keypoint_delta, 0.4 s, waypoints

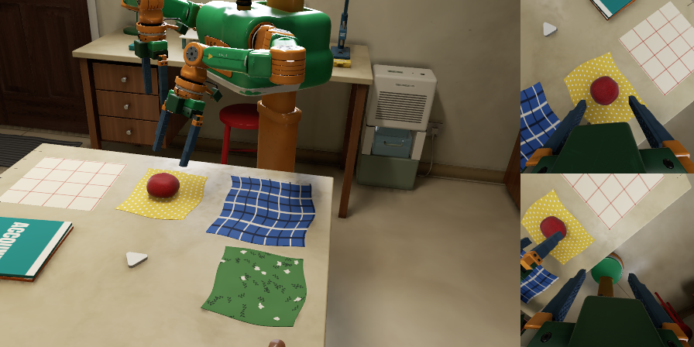R -241 408 1133, 0 100 0, -59 0 81, 80. L -181 490 968, -28 93 -23, -77 -7 63, 80. Camera 583, 2 48 88, 100 -5 0

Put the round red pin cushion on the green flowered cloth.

R500500500500500500500501500 L490500503493496477491484474
